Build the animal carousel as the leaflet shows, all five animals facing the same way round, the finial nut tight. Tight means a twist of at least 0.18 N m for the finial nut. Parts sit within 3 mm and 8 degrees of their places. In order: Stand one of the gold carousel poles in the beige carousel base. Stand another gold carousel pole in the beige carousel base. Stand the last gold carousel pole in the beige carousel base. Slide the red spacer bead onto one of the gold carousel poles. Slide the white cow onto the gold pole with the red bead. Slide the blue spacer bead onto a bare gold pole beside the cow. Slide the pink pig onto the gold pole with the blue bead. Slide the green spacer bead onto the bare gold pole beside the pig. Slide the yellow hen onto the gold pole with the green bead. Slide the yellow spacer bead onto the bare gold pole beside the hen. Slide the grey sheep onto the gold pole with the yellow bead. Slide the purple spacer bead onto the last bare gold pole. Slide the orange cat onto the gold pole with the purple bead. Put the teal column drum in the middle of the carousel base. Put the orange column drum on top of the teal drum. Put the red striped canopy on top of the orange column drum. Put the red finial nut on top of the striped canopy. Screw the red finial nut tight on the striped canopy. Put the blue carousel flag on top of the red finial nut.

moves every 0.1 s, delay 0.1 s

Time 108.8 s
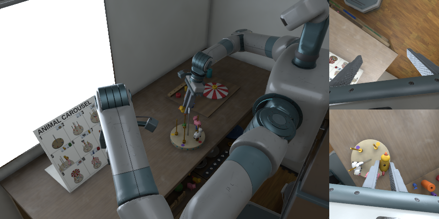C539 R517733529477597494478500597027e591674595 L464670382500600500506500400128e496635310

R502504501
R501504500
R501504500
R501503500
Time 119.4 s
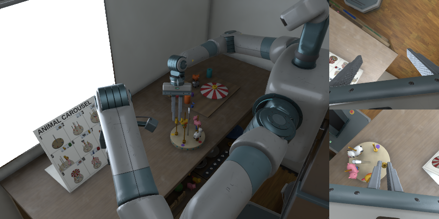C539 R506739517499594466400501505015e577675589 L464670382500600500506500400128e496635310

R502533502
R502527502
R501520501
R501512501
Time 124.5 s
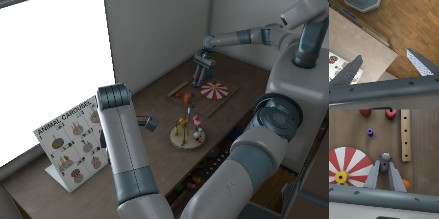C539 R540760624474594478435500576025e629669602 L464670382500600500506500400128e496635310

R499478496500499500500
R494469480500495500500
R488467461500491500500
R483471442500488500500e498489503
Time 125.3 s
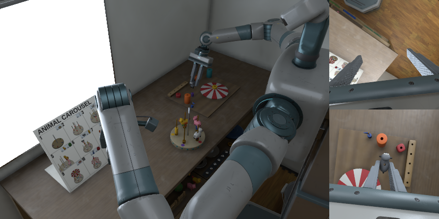C539 R532744597479594474421500561025e628663603 L464670382500600500506500400128e496635310

R477480428499485500500
R477480429499485500500
R478479429499485500500e460501498
R478479429499485500500
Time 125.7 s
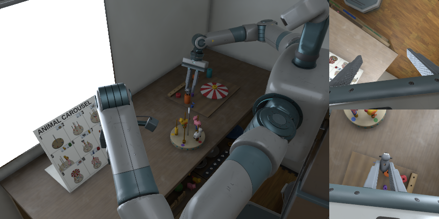C539 R523737571485594470411500545025e616665603 L464670382500600500506500400128e496635310

R478480430499485500500
R478482430499485500500
R479483430500485500500
R480483430500485500500
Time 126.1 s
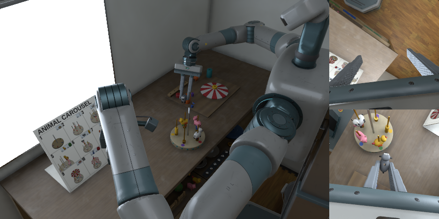C539 R515730546491594467404500528025e598666600 L464670382500600500506500400128e496635310

R481484433500486500500
R483493442499488500500
R486504453499490501500e460507481
R492513472
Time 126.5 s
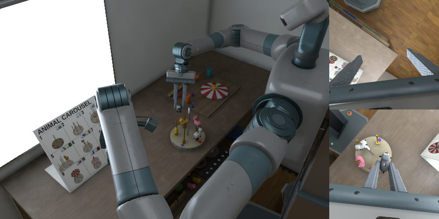C539 R508727522497594467401501511025e579668592 L464670382500600500506500400128e496635310

R497515488
R500511498
R501505500500500500500
hold
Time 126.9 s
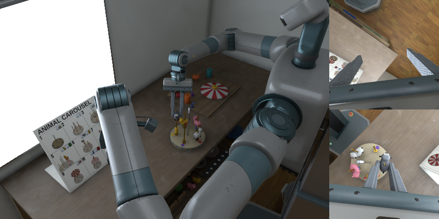C539 R506731517497594466400500508025e577670591 L464670382500600500506500400128e496635310

hold
hold
hold
hold
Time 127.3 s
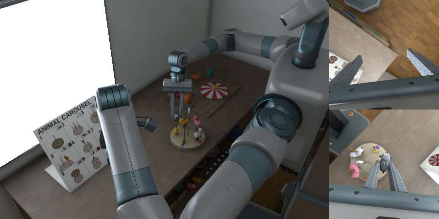C539 R506732517498594466400500508025e576670591 L464670382500600500506500400128e496635310

R502499501
R502499502
hold
hold
hold
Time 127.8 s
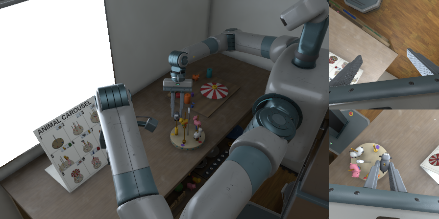C539 R506731518498594466400500508025e577670591 L464670382500600500506500400128e496635310

R501500500500499500500
R501501500500498500500
R502503500500496500500
R502504500
R502504500
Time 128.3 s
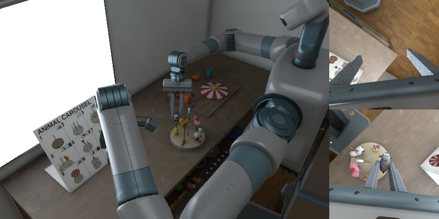C539 R507732518499594466400500505025e576671590 L464670382500600500506500400128e496635310

R501504500
R501504501
R501504501
R501504500
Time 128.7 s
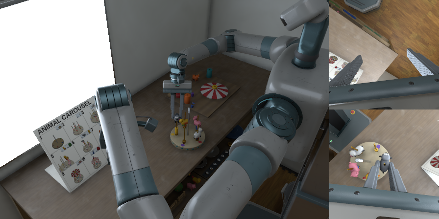C539 R507734518499594466400500504025e576671590 L464670382500600500506500400128e496635310

hold
R501501500
hold
hold
R502507501
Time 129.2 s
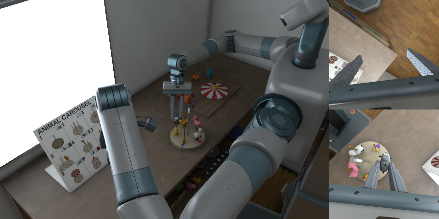C539 R506735518499594466400500504025e576672590 L464670382500600500506500400128e496635310

R502516501
R501525500
R501527500
R501524500
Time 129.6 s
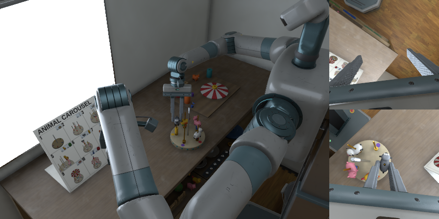C539 R507742518499594466400501504025e577676589 L464670382500600500506500400128e496635310

R501519501
R501511500
R501504500500500501515
R501501500500500501512
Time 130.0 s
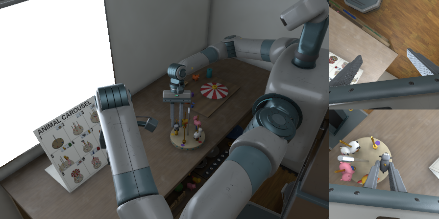C539 R506748518499594466400500504025e578679588 L464670382500600500506500400128e496635310

hold
R502499501500500500500
R502497501
R501488502
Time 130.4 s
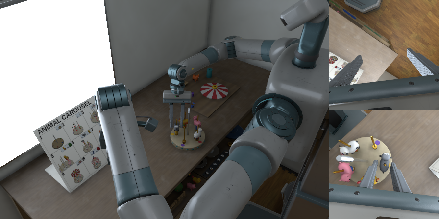C539 R507748518499594466400500504037e578679588 L464670382500600500506500400128e496635310

R499478505500502500500
R495470520500507500500
R490469538500514500500
R490480558500522500500
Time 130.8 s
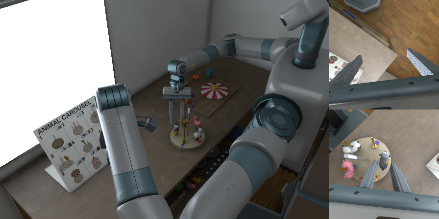C539 R505741522497594466400500509037e580674591 L464670382500600500506500400128e496635310

R496493570500528500500
R509503574500531500500e550491520
R522505573500533501503
R532505570500534501500
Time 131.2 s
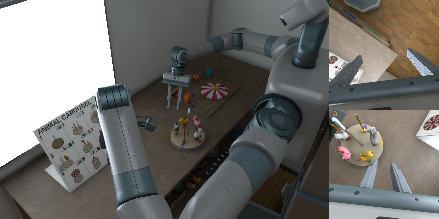C539 R505738546486594469409500542037e597670598 L464670382500600500506500400128e496635310

R537505568500534500494
R538505568500533500500
R537506569500533500496
R536505569500533500500
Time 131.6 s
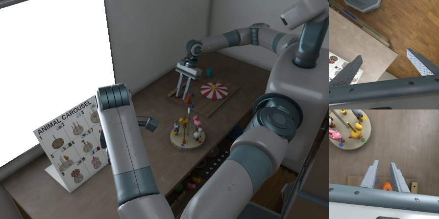C539 R517740571474594478435500576032e620667602 L464670382500600500506500400128e497635310

R535505567500532500500
R531506560501529500500
R526510549501524500500e528492499
R518514530501515500500e516497499
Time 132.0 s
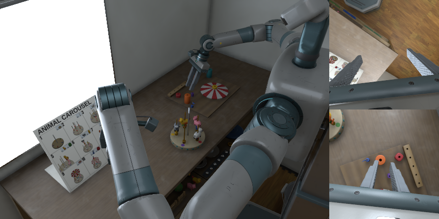C539 R529743594468594489468501595033e635663602 L464670382500600500506500400128e496635310

R510516516501508500500e507501499
R504512505e499502500
Re499501500
hold
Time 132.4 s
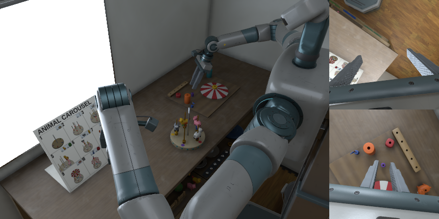C539 R532748601467594493478500598033e637663602 L464670382500600500506500400128e496635310

hold
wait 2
R500499499
R500499498
hold
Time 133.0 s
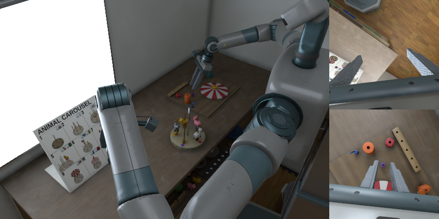C539 R532748600467594493478500598033e637663602 L464670382500600500506500400128e496635310

hold
hold
R501508499
R502517499
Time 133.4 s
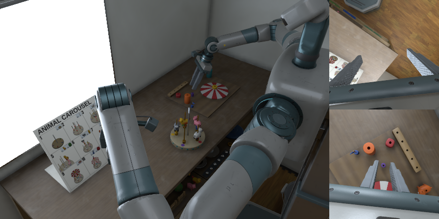C539 R532748600467594493478500598033e637663602 L464670382500600500506500400128e496635310

R502527500
R502530501
R501526500
R501519500
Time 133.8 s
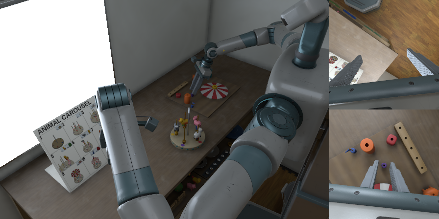C539 R532759600467594493478500598033e635668601 L464670382500600500506500400128e496635310

R501510499
R501504499500500500475
hold
hold
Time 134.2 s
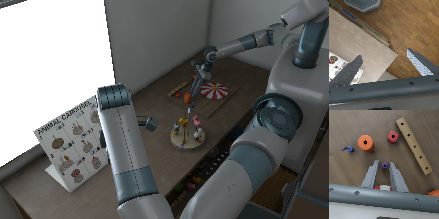C539 R532761600467594493478500598015e635669601 L464670382500600500506500400128e496635310

hold
R501498500
R501489500
R500477499
R497460495500502501500
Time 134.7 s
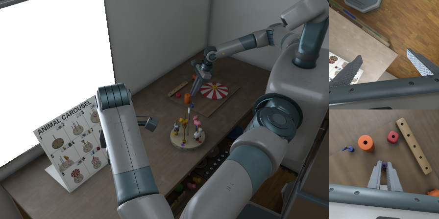C539 R532760600467594493478500598015e635668601 L464670382500600500506500400128e496635310

R494448487500504500500
R487447473500509500500
R481456457500514500500
R476469445499518500500e470503502
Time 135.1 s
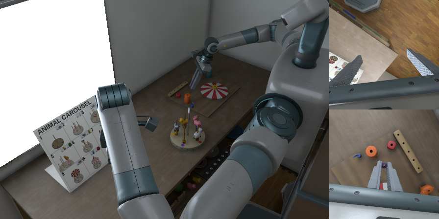C539 R529742594466594495486500599015e635663603 L464670382500600500506500400128e496635310

R474478440499520500500e460508501
R473482437499520500500
R472483436500521500500
R472482436500521500500
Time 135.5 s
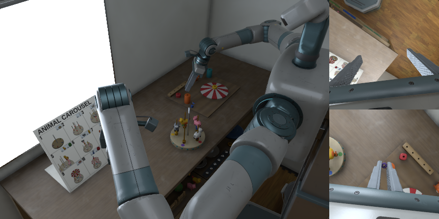C539 R520734572466594503510500600015e618668602 L464670382500600500506500400128e496635310

R473482436500521500500
R473482435500521500500
R474483434500521500500e416516471
R474483434500521500500e414511465
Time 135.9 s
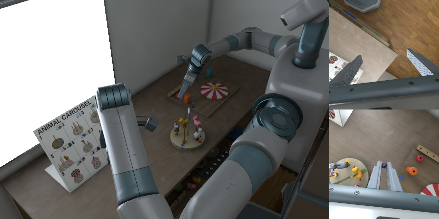C539 R509728549468594512536500593015e591675595 L464670382500600500506500400128e496635310

R478483433500521500500e414493463
R490483431500520500500e418474464
R505483431500519500500e424456464
R523488436500518500500e435450466
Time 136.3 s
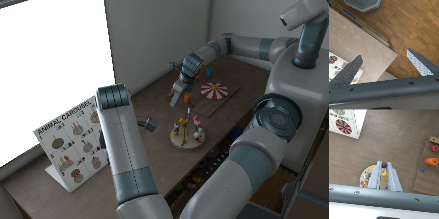C539 R502722524472594520558500581015e561668582 L464671382500600500506500400128e496635310

R534495444499516500500e446448467
R534511458499512499500e460463471
R526524471499508499500e474487477
R515529485e488506486
